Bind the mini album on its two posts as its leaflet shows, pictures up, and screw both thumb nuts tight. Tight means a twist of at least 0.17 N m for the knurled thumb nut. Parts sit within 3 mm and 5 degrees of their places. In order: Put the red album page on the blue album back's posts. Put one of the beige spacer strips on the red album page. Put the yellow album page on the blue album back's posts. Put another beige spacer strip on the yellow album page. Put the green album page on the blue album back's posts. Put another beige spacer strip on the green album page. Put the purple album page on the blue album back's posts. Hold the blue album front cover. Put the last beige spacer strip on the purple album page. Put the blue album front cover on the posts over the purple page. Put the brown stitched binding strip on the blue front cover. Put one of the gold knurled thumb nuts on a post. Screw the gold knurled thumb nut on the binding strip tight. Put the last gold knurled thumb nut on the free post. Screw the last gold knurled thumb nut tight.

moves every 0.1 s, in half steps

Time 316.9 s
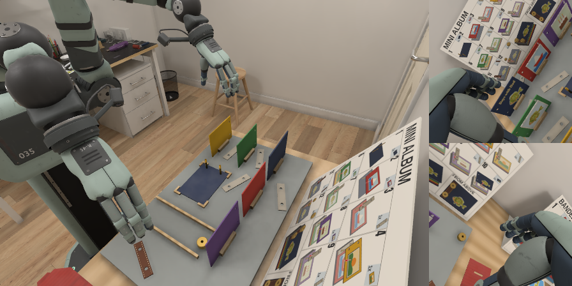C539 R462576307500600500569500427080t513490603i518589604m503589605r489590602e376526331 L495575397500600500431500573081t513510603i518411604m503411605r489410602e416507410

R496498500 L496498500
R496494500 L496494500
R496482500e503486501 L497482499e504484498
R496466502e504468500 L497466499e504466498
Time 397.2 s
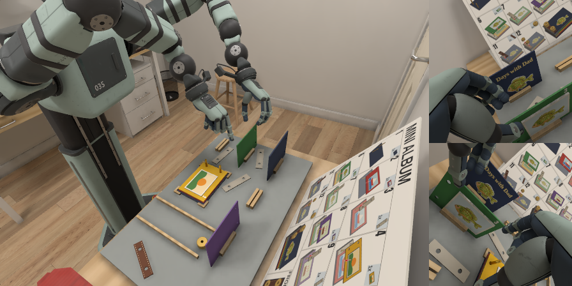C539 R494607392500600499575500434059t513491604i513589604m505536563r492534556e445518371 L520605401479590463417504556030t512482604i517439605m503440605r489439602e491530494

R496504497t500505501i500497501
R496514497t500509499i500494502
R495526498t500512494i500491498
R497538499502498499500t500512488i500490493
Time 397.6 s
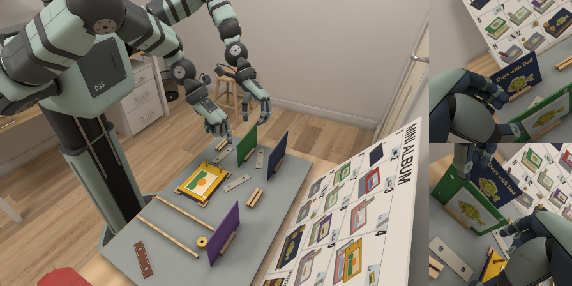C539 R494611392500600500575500434043t513502601i513579605m505536563r491534555e446519372 L520605401479590463417504556030t512482604i517439605m503440605r489439602e491530494

R498546501t500511488i500490489
R498550501t500510492i500492488
R497548499t500509497i500491493
R497548499t500502499i501491497
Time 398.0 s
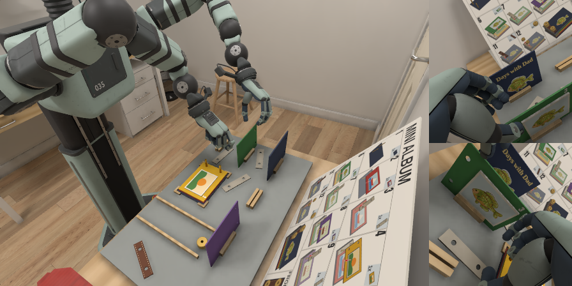C539 R494622392500600500576500435025t513514591i513567592m505536563r491534555e449526373 L520605401479590463417504556030t512482604i517439605m503440605r489439602e491530494

R496546502t500503499i500497499
R498546501i500496500
R498540501t500501499i500498499m500500499
R496530502t500498500i500499500m500500499
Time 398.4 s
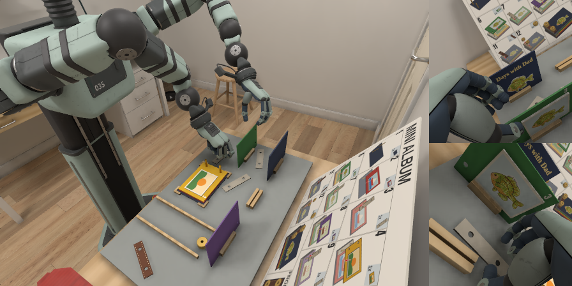C539 R494631392500600500576500435021t513516590i514562591m505537562r491534555e452533375 L520605401479590463417504556030t512482604i517439605m503440605r489439602e491530494

R496520502t500501500i500499500m501500500e506524499
R497514499t500501500i500498499m501500500e507526492
R497508499t500500501i500499500m500500501e505518491
Rt500500501
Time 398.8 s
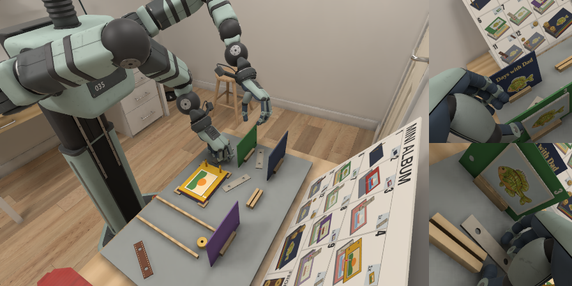C539 R494634393500600500576500435020t513516590i514561591m506536562r491534555e453537374 L520605401479590463417504556030t512482604i517439605m503440605r489439602e491530494

Rt501501500i500501501
hold
R497502499t500503500i500497501
Rt500505500i500496501
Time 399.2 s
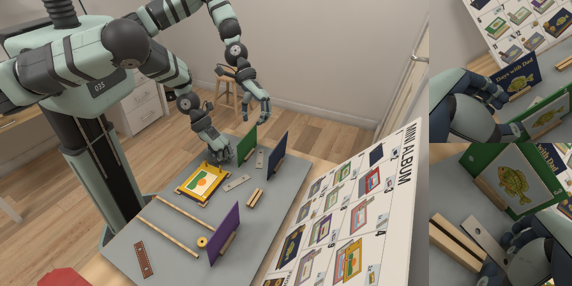C539 R494634392501600500576500435017t514518590i514560591m505536563r491534555e453537374 L520605401479590463417504556030t512482604i517439605m503440605r489439602e491531494

Ri500496501
Ri501495500
Rt500502500
Ri500496500
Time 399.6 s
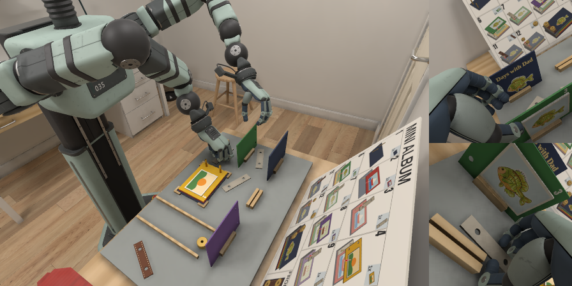C539 R494634393501600500576500435011t514522590i515555591m505536563r491534555e453537374 L520605401479590463417504556030t512482604i517439605m503440605r489439602e491531494

Rt501502500i500496501
Rt501503500i500496501
Rt501503500i501496501
Rt500500499i500499500
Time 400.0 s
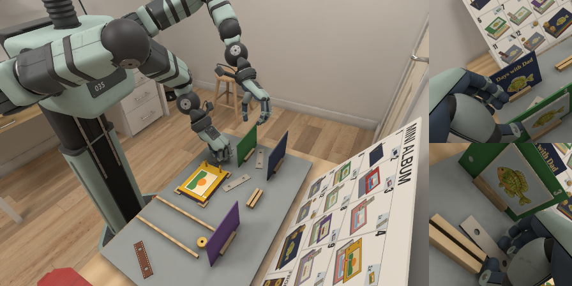C539 R495634392501600500576500435008t515524591i515552592m505536563r491534555e453537374 L520605401479590463417504556030t512482604i517439605m503440605r489439602e491531494

Rt500502499i500497499m500500498r500500498
Rt500503498i500497498m500500497
Rt500504499r500500497
Ri501496499m500500497
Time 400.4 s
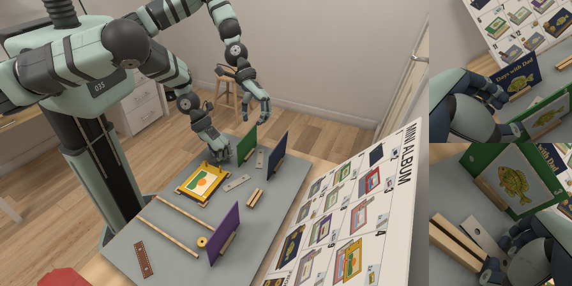C539 R494634393500600500576500435008t514524590i515553591m505537560r491534553e453537374 L520605401479590463417504556030t512482604i517439605m503440605r489439602e491531494

Rm500500497r500500498
Rr500500498
Rm500500497r500500498
R497498499
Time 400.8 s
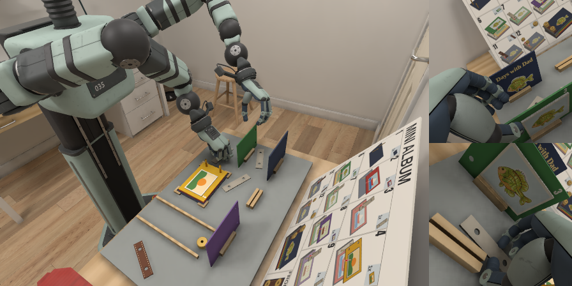C539 R494634393500600500576500435008t515524590i515553591m505537556r491534550e453537374 L520605401479590463417504556030t512482604i517439605m503440605r489439602e491531494

R497494499m500500498r500501498
R497490499
R496484497
R495482498
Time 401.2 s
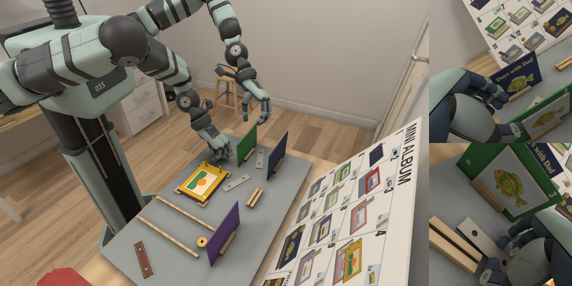C539 R494631392500600500576500435008t514524591i515552592m505537555r491535549e452536374 L520605401479590463417504556030t512482604i517439605m503440605r489439602e491531494

R496476497500498500500
R499472498500494500500
R499470494503486501500
R497472490504478503500
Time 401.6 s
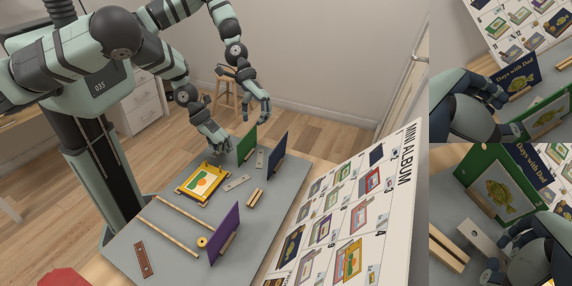C539 R494626392499600501580501440008t514524591i515552592m505537555r491535549e451531371 L520605401479590462417504556030t512482604i517439605m503440605r489439602e491531494

R495474485504464503500
R494480483506452504500
R494484478507444505500
R494486478509440505500
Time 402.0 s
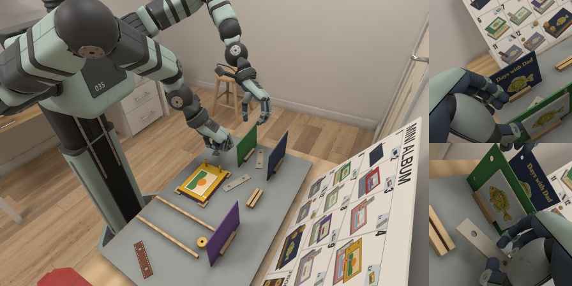C539 R494622388495600504596506472008t514524591i515552592m505537555r491535549e446525357 L520605401479590463417504556030t512482604i517439605m503440605r489439602e491531494

R494488478509438505500
R493486477507438505500
R493486477507436505500e462510418
R497486479507438505500e466514432
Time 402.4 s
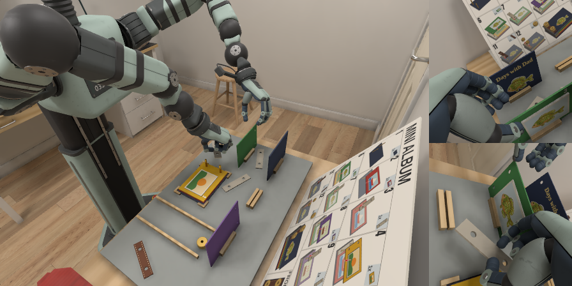C539 R492620384489599506598510517008t514524591i515552592m505537555r491535549e438524338 L520605401479590463417504556030t512482604i517439605m503440605r489439602e491531494

R497486477509438505500
R497486475509436505500
R495486476507436505500
R495486480507438505500
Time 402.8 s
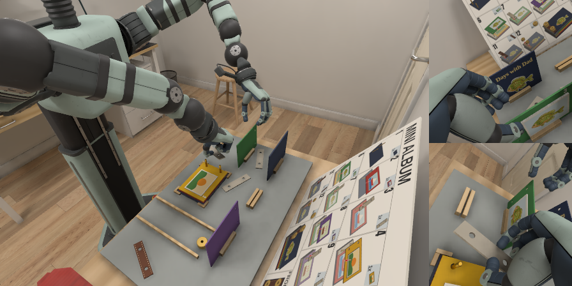C539 R492617379482598505580511559007t514524590i515552592m505537555r491535549e432526330 L520605401479590463417504556030t512482604i517439605m503440605r489439602e491531494

R494492483507446505500
R495502485504456505500
R496510491504468503500t500504499i500495498m500501499r500501499
R497514495504478503500
